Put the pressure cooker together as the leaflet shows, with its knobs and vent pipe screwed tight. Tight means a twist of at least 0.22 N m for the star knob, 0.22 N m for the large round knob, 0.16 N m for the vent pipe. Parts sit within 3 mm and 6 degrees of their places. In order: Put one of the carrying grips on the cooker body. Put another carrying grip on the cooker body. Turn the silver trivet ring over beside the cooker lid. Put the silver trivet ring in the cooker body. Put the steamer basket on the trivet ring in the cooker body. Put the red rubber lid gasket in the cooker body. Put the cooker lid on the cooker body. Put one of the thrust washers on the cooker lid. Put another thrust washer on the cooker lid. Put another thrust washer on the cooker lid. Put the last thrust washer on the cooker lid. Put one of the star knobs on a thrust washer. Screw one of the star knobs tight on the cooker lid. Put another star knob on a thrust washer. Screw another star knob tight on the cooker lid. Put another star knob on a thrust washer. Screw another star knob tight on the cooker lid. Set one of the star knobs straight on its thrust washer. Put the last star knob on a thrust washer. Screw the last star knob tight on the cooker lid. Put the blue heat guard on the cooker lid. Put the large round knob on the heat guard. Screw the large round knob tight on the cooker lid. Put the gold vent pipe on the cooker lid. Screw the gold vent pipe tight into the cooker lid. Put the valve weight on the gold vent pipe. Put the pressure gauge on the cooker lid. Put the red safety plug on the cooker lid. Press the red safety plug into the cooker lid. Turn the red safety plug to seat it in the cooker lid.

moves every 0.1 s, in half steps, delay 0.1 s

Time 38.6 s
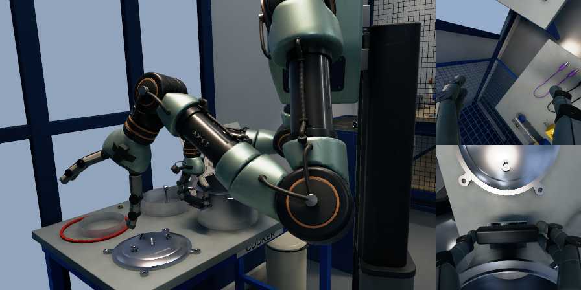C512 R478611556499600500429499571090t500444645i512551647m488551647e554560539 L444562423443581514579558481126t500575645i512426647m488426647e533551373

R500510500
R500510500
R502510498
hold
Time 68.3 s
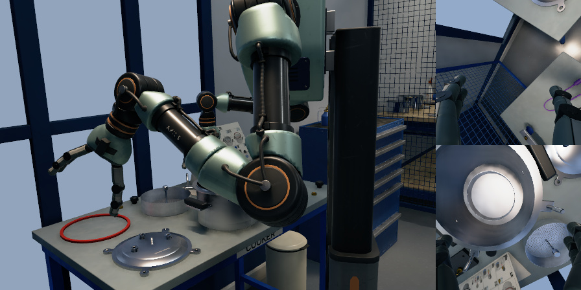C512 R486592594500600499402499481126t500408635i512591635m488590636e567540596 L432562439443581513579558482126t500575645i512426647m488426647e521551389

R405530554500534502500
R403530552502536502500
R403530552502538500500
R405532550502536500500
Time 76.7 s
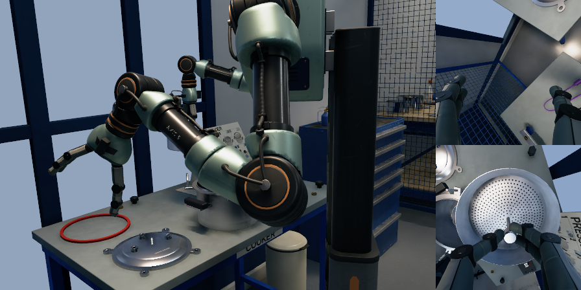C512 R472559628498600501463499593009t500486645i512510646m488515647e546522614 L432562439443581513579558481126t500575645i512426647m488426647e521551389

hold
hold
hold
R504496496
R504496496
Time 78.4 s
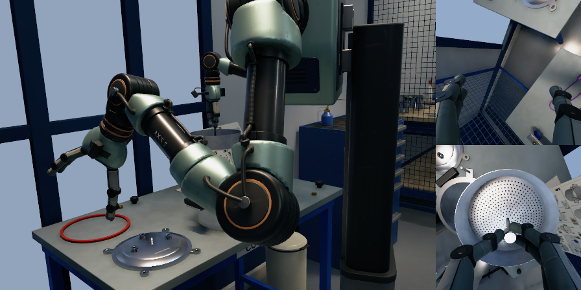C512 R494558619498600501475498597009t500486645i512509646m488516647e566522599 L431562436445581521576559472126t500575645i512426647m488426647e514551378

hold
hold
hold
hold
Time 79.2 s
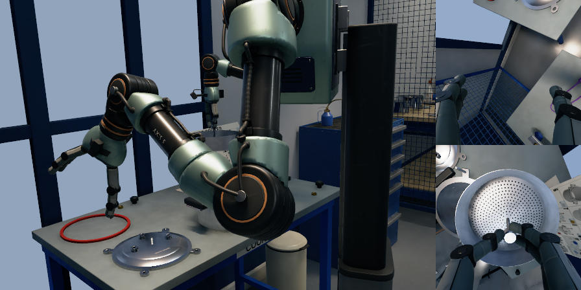C512 R493559622499600501475499597009t500486645i512509646m488516647e566522599 L430562439445581520576558472126t500575645i512426647m488426647e513551378

R506526497
R504530498500502500500
R502526500
R502518502
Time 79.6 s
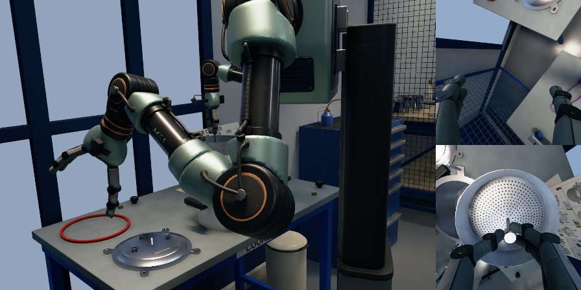C512 R494565622499600500475499597009t500486645i512509646m488516647e567524598 L431562439445581520576559472126t500575645i512426647m488426647e513550378

hold
hold
hold
hold
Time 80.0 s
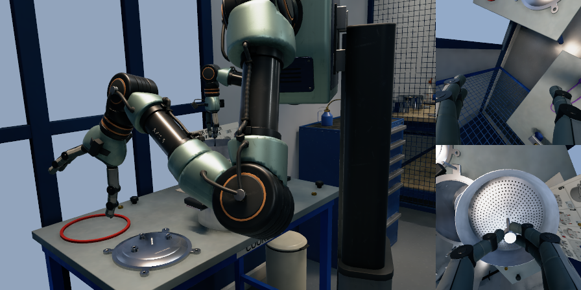C512 R494568623499600500476500597009t500486645i512509646m488516647e567525597 L430562439445581520576558472126t500575645i512426647m488426647e513551378

hold
hold
R500496496
hold
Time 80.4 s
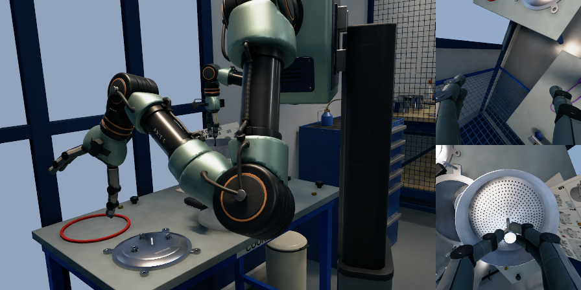C512 R494568623499600500476499597009t500486645i512509646m488516647e567525597 L431562439445581520576558472126t500575645i512426647m488426647e513550378

hold
hold
R506494476
R512492455
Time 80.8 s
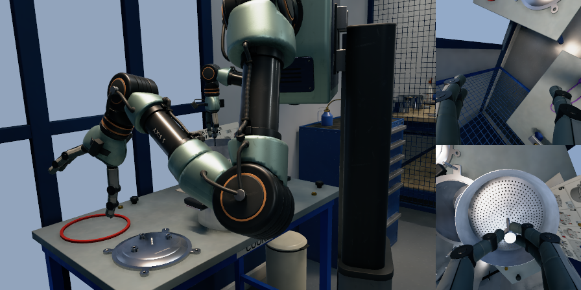C512 R494568623499600500476499597009t500486645i512510646m488516647e567525597 L431562439445581520576558472126t500575645i512426647m488426647e513550378

R518490433502500500500
R521488420
R524488412502500500500
R524488410502500500500
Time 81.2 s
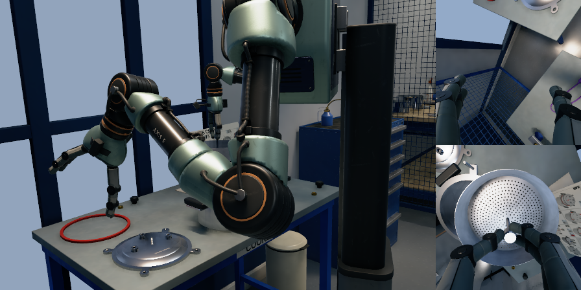C512 R497567608498600502476498597009t500486645i512509646m488516647e573523598 L431562439445581520576558472126t500575645i512426647m488426647e513550378

R522488412502500500500
R522490414502500500500
R522494412502500500500
R521506420
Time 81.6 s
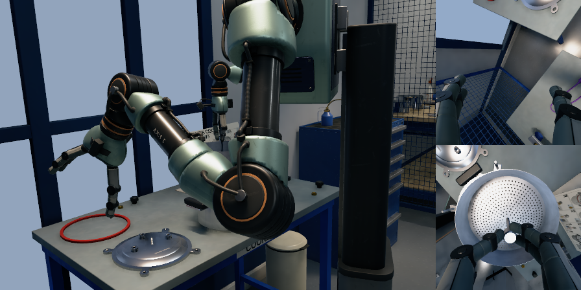C512 R502566590498600504476495597009t500486645i512509646m488516647e578522597 L431562439445581520576558472126t500575645i512426647m488426647e513551378

R515536443
R508568473502500500500
R505584490
R504586496
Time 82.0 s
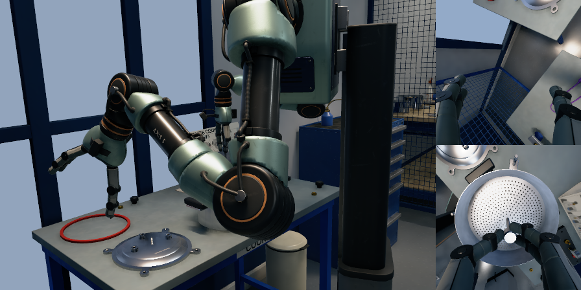C512 R504576580498600505476494597009t500486645i512509646m488516647e580536586 L431562439445581520576558472126t500575645i512426647m488426647e513551378

R502584498
R502584496500500500500
R502582496
R500574498i500487494m500477489
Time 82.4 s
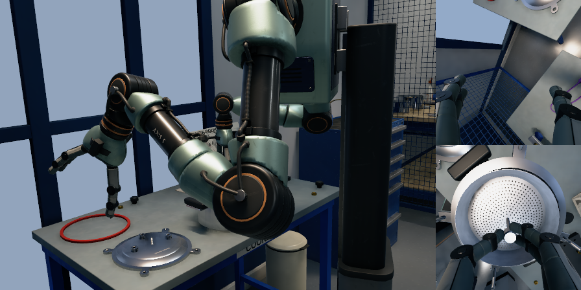C512 R504595580498600505476495597009t500486645i512509646m488516647e582547571 L431562439445581520576558472126t500575645i512426647m488426647e513551378

R502558500
R502540500
R502524500
R502520500
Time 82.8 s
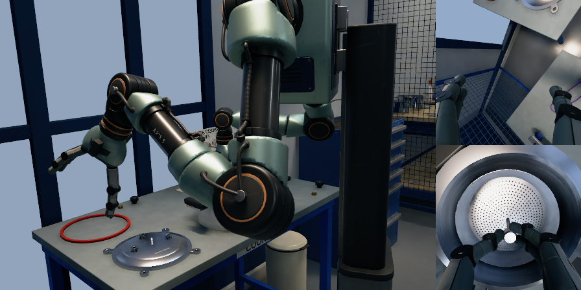C512 R504607580498600505476495597009t500486645i512509646m488515647e581551563 L430562439445581520576558472126t500575645i512426647m488426647e513551378

hold
hold
R500496498
hold
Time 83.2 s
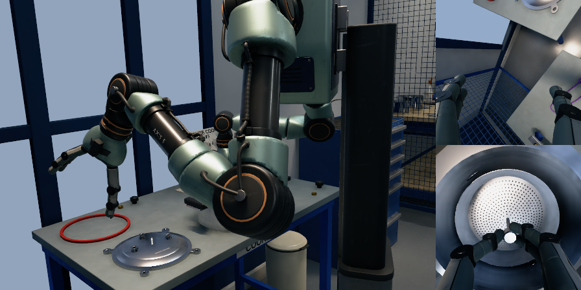C512 R504609581498600505476495597009t500486645i512509646m488515647e581552561 L431562439445581520576558472126t500575645i512426647m488426647e513551378

hold
R502492500
R502488500
R502490502
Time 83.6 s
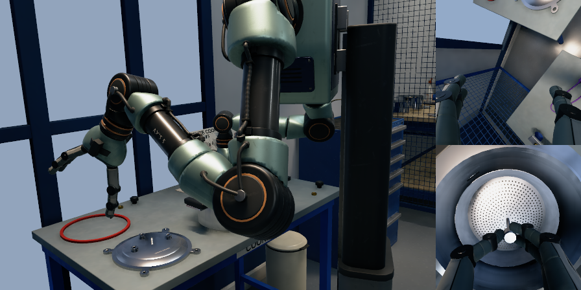C512 R504609581498600505476495597009t500486645i512509646m488515647e581552561 L431562439445581520576558472126t500575645i512426647m488426647e513551378

hold
R502500502
R502504500
hold
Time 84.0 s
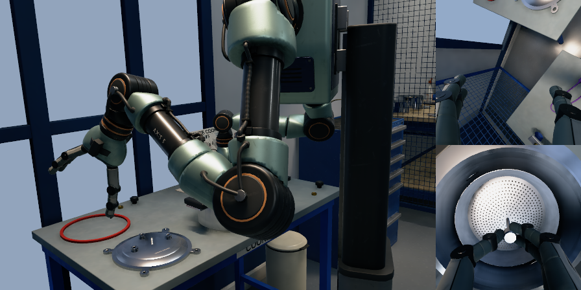C512 R504609581498600505476495597009t500486645i512509646m488515647e581552562 L431562439445581520576558472126t500575645i512426647m488426647e513551378

hold
hold
hold
hold
R502498500
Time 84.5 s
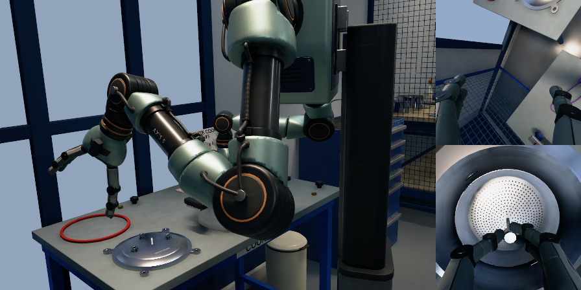C512 R504609581498600505476495597009t500486645i512509646m488515647e581552562 L431562439445581520576558472126t500575645i512426647m488426647e513551378

hold
hold
hold
Rt500511495i500493497m500488495
Rt500499500i500499500m500499500
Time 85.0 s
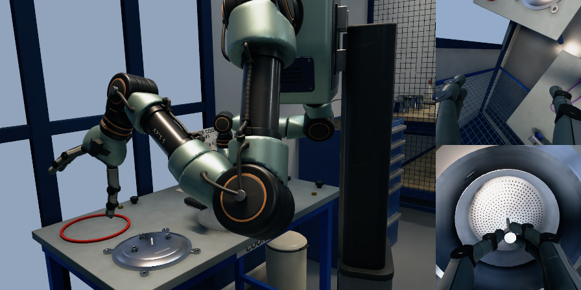C512 R504609581498600505476495597009t500486645i512509646m488515647e581552562 L431562439445581520576558472126t500575645i512426647m488426647e513551378

Rt500499500i500501500m500501500
Rt500498500i500503500m500503500
Rt500498500i500504500m500504500
Rt500493500i500512500m500507500
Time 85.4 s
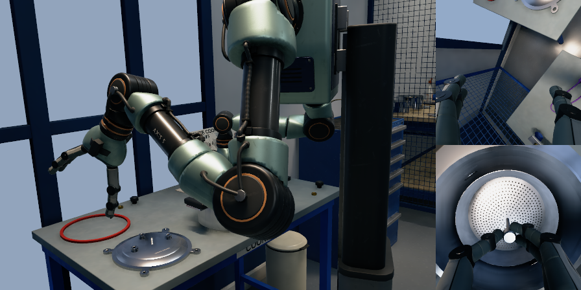C512 R504609581498600505476495597014t500483646i512511647m488518647e581552562 L431562439445581520576558472126t500575645i512426647m488426647e513551378

R502500500t500487499i500518499m500511499
Rt500490500i500514500m500508500
Ri500507500m500504500
Rm500501500
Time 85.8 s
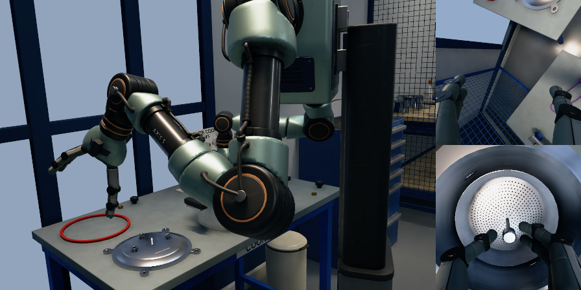C512 R504609581498600505476495597037t500472645i512526646m488527647e581552562 L431562439445581520576558472126t500575645i512426647m488426647e513551379

R502492498
R502480498
R502464498
R500452498
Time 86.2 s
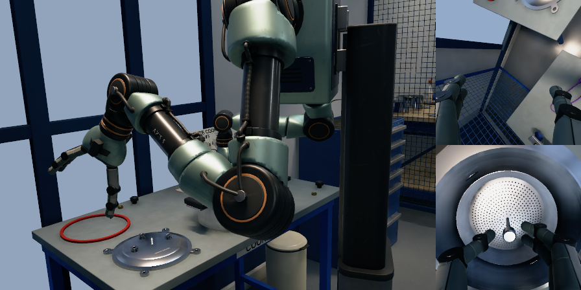C512 R504608581498600505476495597040t500471646i512528647m488528647e581552563 L430562439445581520576558472126t500575645i512426647m488426647e513551379

R484442495
R461430488500498500500
R438432480498492500500
R420444475494484503500
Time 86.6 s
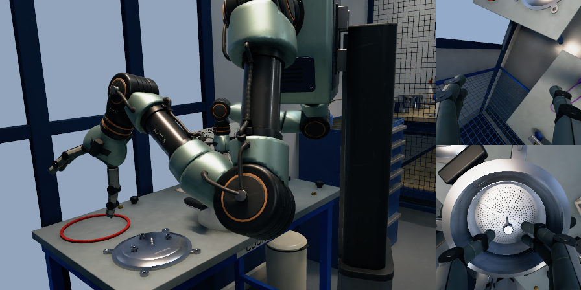C512 R500596580498600505475494597040t500471646i512528647m488528647e577551566 L431562439445581520576559472126t500575645i512426647m488426647e513551379

R410460472491474507500
R408474474489464513500
R406480471497456514500
R409482468517454510500
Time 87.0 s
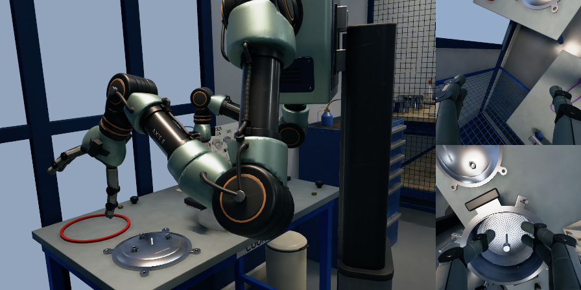C512 R481587575492600498458498591040t500471646i512528647m488528647e557556559 L430562439445581520576558472126t500575645i512426647m488426647e513551379

R407488464526452500500
R407502464519454488500
R411524468506456482500
R428550477491460485500
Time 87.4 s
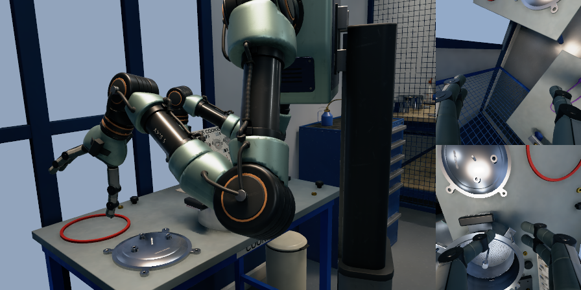C512 R461585569492599506430490571040t500471646i512528647m488528647e534556540 L431562439445581520576559472126t500575645i512426647m488426647e513551378

R455566490487468493500
R482568498492478497500
R500556502498488502500
R506538501500494502500
